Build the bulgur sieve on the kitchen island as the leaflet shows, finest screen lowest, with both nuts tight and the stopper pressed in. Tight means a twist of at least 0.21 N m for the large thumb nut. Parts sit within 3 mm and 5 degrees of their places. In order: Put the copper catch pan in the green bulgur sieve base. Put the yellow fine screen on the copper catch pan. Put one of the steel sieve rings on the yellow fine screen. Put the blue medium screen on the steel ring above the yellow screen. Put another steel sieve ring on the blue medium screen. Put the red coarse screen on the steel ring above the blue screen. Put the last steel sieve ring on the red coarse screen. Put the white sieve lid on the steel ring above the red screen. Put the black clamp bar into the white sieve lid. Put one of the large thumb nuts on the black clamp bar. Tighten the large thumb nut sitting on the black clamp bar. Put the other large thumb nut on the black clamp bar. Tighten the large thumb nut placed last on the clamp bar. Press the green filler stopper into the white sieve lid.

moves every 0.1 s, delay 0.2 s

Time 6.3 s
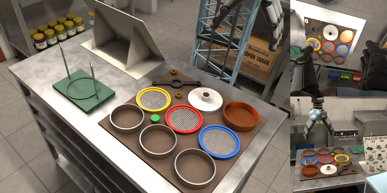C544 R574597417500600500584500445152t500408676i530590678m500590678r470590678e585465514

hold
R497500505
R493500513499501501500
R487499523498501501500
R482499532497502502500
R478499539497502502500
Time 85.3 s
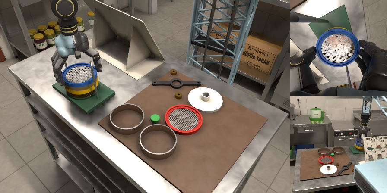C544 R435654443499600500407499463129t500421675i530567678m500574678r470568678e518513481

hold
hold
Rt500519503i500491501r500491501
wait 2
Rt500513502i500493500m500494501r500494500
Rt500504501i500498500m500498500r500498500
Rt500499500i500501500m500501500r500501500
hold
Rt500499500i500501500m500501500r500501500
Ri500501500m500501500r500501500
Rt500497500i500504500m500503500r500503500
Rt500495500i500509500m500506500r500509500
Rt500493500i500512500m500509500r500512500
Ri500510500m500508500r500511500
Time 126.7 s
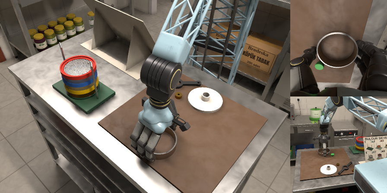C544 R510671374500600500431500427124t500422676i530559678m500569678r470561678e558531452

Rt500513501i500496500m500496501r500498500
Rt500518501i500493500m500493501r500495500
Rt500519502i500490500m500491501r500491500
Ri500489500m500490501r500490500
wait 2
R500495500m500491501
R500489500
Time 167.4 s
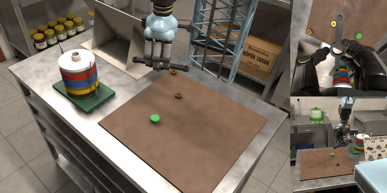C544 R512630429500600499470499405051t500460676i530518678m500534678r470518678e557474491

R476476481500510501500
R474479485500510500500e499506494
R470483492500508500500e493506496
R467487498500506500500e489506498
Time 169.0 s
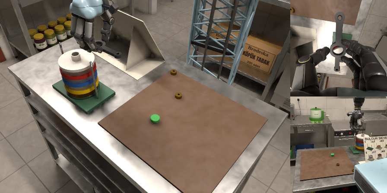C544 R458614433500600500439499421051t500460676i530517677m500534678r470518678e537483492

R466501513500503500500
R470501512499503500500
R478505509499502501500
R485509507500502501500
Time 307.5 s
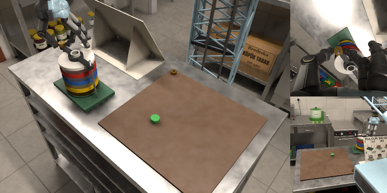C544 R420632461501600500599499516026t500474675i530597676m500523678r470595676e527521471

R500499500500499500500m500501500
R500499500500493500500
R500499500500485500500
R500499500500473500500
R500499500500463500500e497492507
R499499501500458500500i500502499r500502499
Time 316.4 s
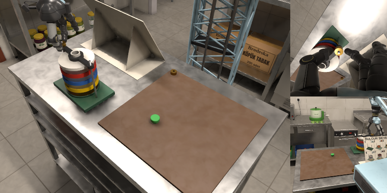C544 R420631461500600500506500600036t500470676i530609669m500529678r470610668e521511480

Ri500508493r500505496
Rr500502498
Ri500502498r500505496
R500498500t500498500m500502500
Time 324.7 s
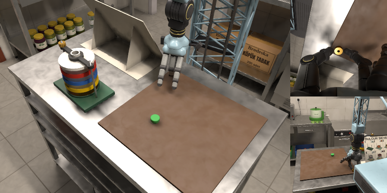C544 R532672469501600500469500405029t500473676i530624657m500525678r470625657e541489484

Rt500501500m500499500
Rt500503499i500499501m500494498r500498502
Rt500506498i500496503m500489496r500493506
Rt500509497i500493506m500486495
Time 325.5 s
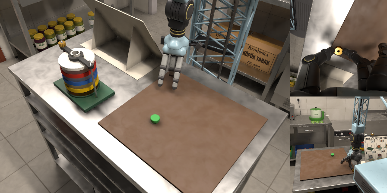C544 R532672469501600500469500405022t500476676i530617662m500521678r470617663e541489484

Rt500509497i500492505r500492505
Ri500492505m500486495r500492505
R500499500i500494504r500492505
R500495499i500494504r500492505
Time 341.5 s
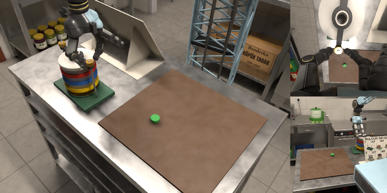C544 R452628429500600500565500576034t500470676i530624657m500528678r470624657e496503519

R501500499
hold
hold
Rt500504500m500496500
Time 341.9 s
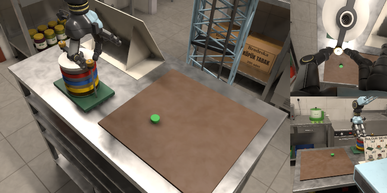C544 R452629429500600500557500582034t500470676i530624657m500528678r470624657e495504520

Rt500505500m500494500
Rt500505500
Rt500505500m500494500
Rt500500499m500498500
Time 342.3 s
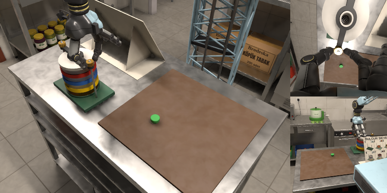C544 R452629429500600501558500582029t500473676i530624657m500525678r470624657e495504520

Rt500503499i500499501m500494498r500499501
Rt500507498i500494505m500489496r500493506
Rt500510497i500493506m500486495
Ri500492506r500492506
Ri500492506m500486495r500492506
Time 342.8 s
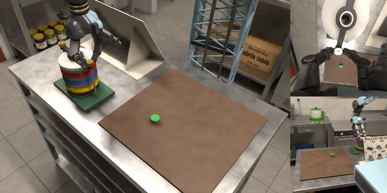C544 R452629429500600501558500582023t500475676i530621660m500521678r470621660e495504520

Rt500509497i500492506r500492506
Ri500492505r500492505
Ri500492505r500492505
R500499500500501500500i500492505r500492505
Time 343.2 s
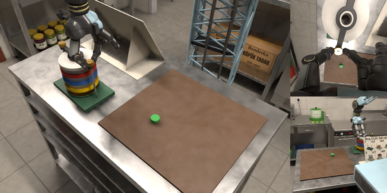C544 R452629429500600501558500582023t500475676i530612667m500521678r470612667e495504520

R500499500500508500500i500492505r500492505
R500499500500517500500i500492505r500492504
R501499500500529500500i500493504
R500500500500538500500
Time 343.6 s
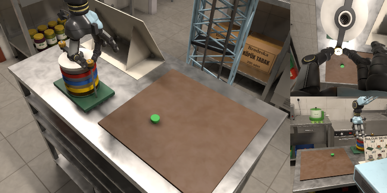C544 R452629429500600501563499577023t500475676i530602673m500521678r470602673e495503519

R501500500500546500500i500498501r500496502
R500500500500549500500
R500499500500551500500
R500499500501551500500
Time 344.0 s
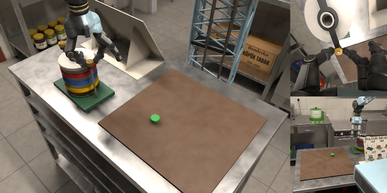C544 R452629429501600500594499533022t500475676i530597676m500521678r470596676e499501516

R500500500501551500500
R499499500501551501500
R500500503501551500500
R501499502500494500500
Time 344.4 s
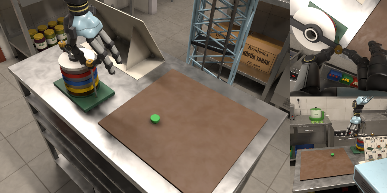C544 R451629428501600500593499464023t500475676i530597676m500521678r470594677e505498510

hold
Rt500505498i500499500m500489496
Rt500504499
Ri500499500
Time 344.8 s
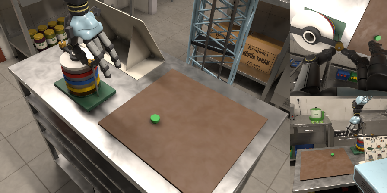C544 R451629427500600499591499459014t500481674i530597676m500518677r470594677e507497508

R500499501500500500500i500498500
hold
Rm500488495
Rt500504499m500487495
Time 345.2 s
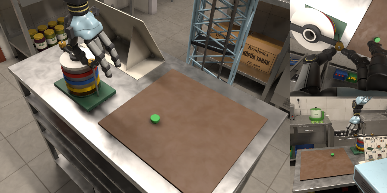C544 R451629427500600499591499459012t500482674i530594676m500517677r470594677e506497508

R500500500500500500500
hold
hold
hold
hold
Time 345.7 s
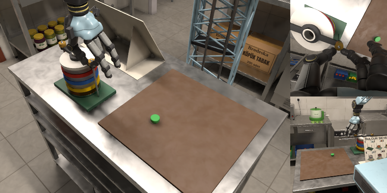C544 R451629426500600499591500458010t500482674i530594676m500515677r470594677e506498508

R500500500500500500500t500504499
hold
Rm500489496
Rt500505499
Rt500504499m500491497
Rt500502500m500496499
Rt500499500m500500499
Rm500500499
Rt500499500m500500499
Rt500498500m500501500
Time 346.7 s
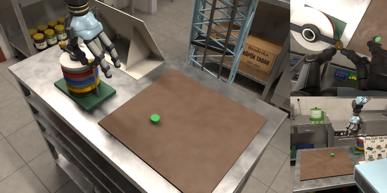C544 R451629426500600499591500458011t500481675i530594676m500516677r470594677e506498508

Rt500497500i500504498m500503500r500504498
Rt500492500i500509496m500508501r500509496
Rt500491501i500519490m500512501r500517491
Ri500518490m500508501r500521487
Ri500516490r500518487
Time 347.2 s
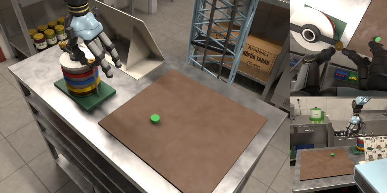C544 R451629426500600499591500458021t500477675i530600673m500521677r470600674e506498508

Ri500513490r500510492
Rr500508493
Rt500499500i500506495
hold
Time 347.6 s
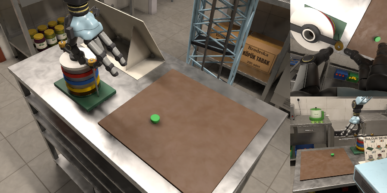C544 R451629426500600499591500458032t500471676i530620661m500527678r470620661e506498508

hold
R501500505501499500500r500501499
R501500510501498500500
R502499511501498500500
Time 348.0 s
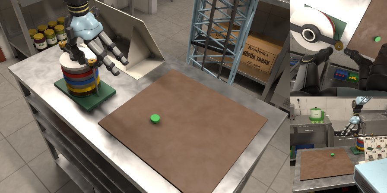C544 R451629426500600499591500458033t500471676i530625657m500527678r470624658e506498508

R502499509
R503500506
R502501506
R501500504
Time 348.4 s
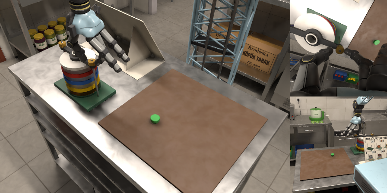C544 R452629430500600500592500460033t500471676i530625657m500527678r470624657e507496509

hold
hold
R501498498501502500500
R501496497501505500500
R501496496500511500500
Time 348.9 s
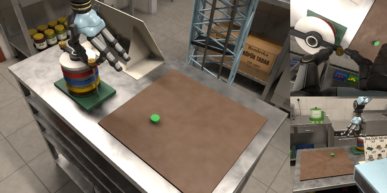C544 R453629431500600500592500460034t500471676i530625657m500527678r470624657e507495510

R501498498500516500500
R501499500500519500500
R501499500500519500500
R500500500500519500500
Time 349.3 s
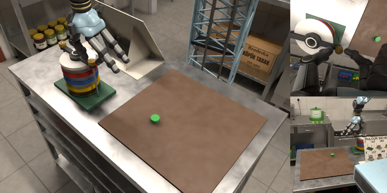C544 R453628430500600501586500448034t500471676i530624657m500527678r470624657e508494508

R500500500500519500500
R500500499500520500500
R500500499500520500500
R500500500500519500500
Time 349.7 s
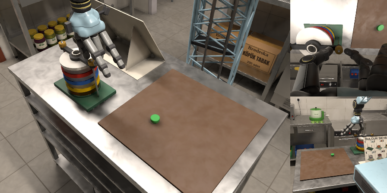C544 R453628430501600501569500427034t500471676i530624657m500527678r470624657e511494506

R500500500500519500500
R500500500501519500500
R500499500501519500500
R500500500500518500500
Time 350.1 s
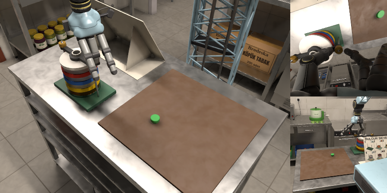C544 R453628430501600500546500411034t500471676i530624657m500527678r470624657e513493504

R500501500500517500500
R500504501500514500500
R500506500500510500500
R500506500500506500500
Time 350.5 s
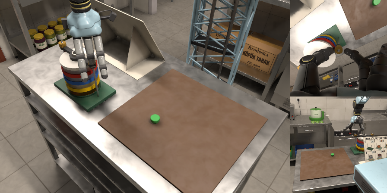C544 R453628430501600501522501402034t500471676i530624657m500527678r470625657e515493501

R500504500500504500500
R500502500
hold
hold
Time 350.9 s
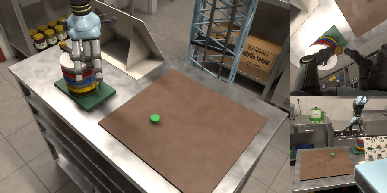C544 R453630430501600501511501401034t500471676i530624657m500527678r470625657e516494500

Rt500501500m500499500
Rt500504500m500496500
hold
Rt500504500m500496500
Rt500504500m500496500
Rt500504500m500500501
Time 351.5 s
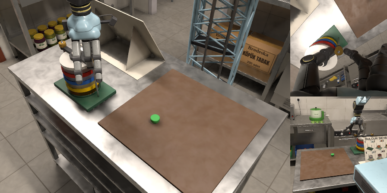C544 R453630430501600501511500401028t500473676i530624657m500525678r470625657e516494500

Rt500502500m500496499
Rt500506498i500497502m500488496r500495505
Rt500511496i500493506m500480492r500493506
Rt500512495i500492506m500480492r500493506
Rt500513495i500492506m500479492r500490508
Ri500492506r500493505
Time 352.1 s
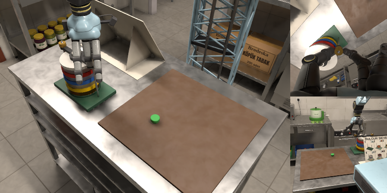C544 R453630430501600501511500401023t500476676i530621660m500522678r470622660e516494500

Ri500492505r500495503
Ri500492505
Ri500492505r500501499
Ri500492505
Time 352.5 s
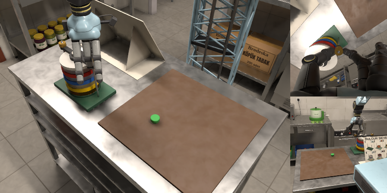C544 R453631430501600501511500401022t500477675i530612667m500522678r470607671e516494500

R501500500500505501500i500492505
R501500500500514501500i500493504r500504497
R501499500500525500500
R500499500500534500500
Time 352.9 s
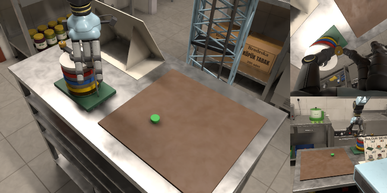C544 R453631430501600501509500400022t500477675i530602673m500522678r470603673e516494500

R500500500501539500500
R501499500501541500500
R500500500500542500500
R500499500500543500500
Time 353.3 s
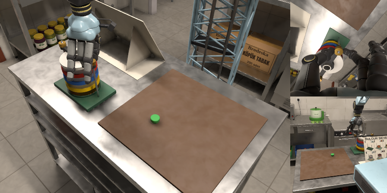C544 R453631430501600500467501406022t500477675i530598675m500522678r470601674e520494496

R500499500500543501500
R500500500501543501500
R500499500501541500500
R500500500500538500500
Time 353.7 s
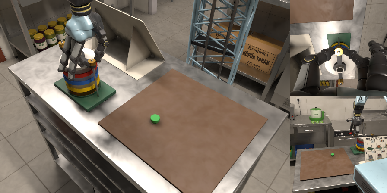C544 R453631430501600500420501441022t500476675i530598675m500521677r470601674e525494491

R500499500500532500500
R500499500500524501500
R500499500500515500500
R500499500500507500500
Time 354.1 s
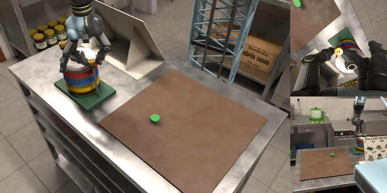C544 R453631430501600500401501490022t500476675i530598675m500521678r470601674e529495486

hold
hold
hold
hold
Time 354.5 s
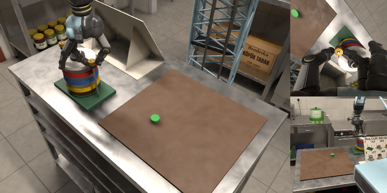C544 R453631430501600500400501503022t500476675i530598675m500521678r470601674e531495485

R500499501
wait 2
Rt500507498m500490497r500503498
Rt500501500m500499500r500501500
Rt500499500m500501500
hold
Rt500499499m500501499
Rt500499500i500502499m500501500
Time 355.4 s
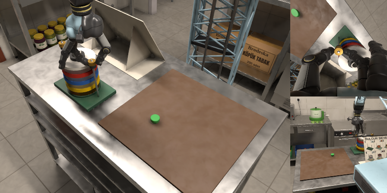C544 R453630430501600500400501503025t500475676i530598675m500523678r470601674e531495485

Rt500497500i500505497m500503500r500504498
Rm500502500
R500499500500491500500t500498500
R500499501500475500500i500512493m500501500r500508494
R500499501500461500500i500516490r500511492
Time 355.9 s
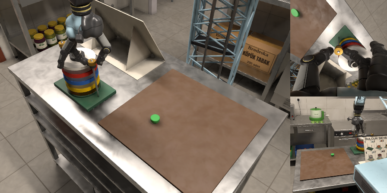C544 R453630430501600500400501503030t500472676i530602673m500525678r470604673e531495485

R500500501500456500500i500516489r500517487
R500500500500456499500i500511491r500516488
R500500500500457499500r500511492
R500500500500457499500i500505496
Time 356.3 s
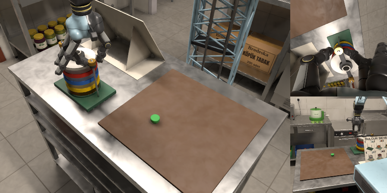C544 R453630430500600501412501453031t500472676i530618663m500526678r470613667e527494489

R500500500499456500500i500506494r500505495
R500500500499456500500i500504497
R500500501500457500500i500505496r500504496
R500500500500461500500
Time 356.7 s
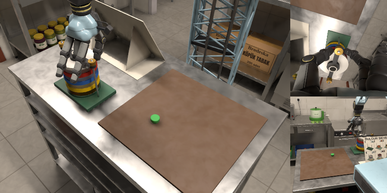C544 R453630430501600500455501410031t500472676i530620661m500526678r470622660e521494494

R500500500500467499500
R500500500500477499500
hold
hold
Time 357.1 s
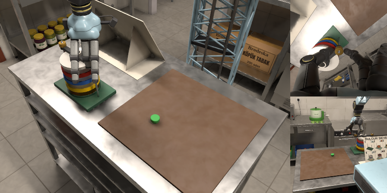C544 R453630430501600501506501400031t500472676i530623659m500526678r470624657e516494499

hold
R500499500500500500500
hold
R500500500
hold
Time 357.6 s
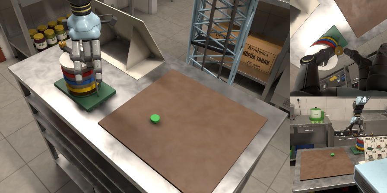C544 R453630430501600501511501401031t500472676i530623659m500526678r470625657e515494500

hold
hold
R500501500
hold
hold
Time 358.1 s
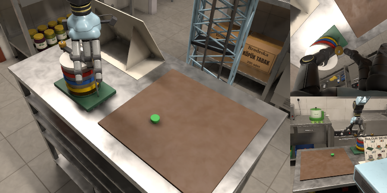C544 R453630430501600501511501401031t500472676i530623659m500526678r470625657e515494500

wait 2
Rt500503500m500497500
Rt500504500m500496500
Rt500504500m500496500
Rt500504500m500495500
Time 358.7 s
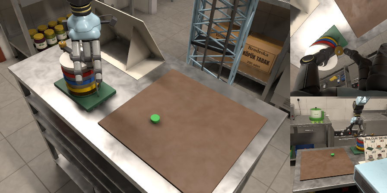C544 R453631430501600501511501401029t500473676i530623659m500525678r470625657e515494500

Rt500504500m500501500
Rt500499500m500499500
Rt500504498i500501499m500492497r500498502
Rt500509497i500497503m500483494r500495505
Rt500513496i500493506m500478492r500493506
Rt500512496i500491507r500492506
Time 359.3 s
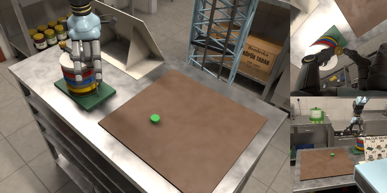C544 R453631430501600501511501401023t500476675i530622659m500523678r470624657e515494500

Rt500512496i500491507r500492506
Ri500493505r500492506
Ri500493504r500492505
Ri500496503r500492505
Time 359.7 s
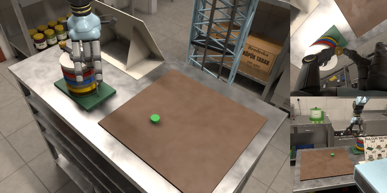C544 R453631430501600501511501401021t500477675i530613667m500521678r470615665e515494500

Ri500495503r500492505
Ri500494503r500492505
Ri500498501r500492505
R500499501i500497502r500494503
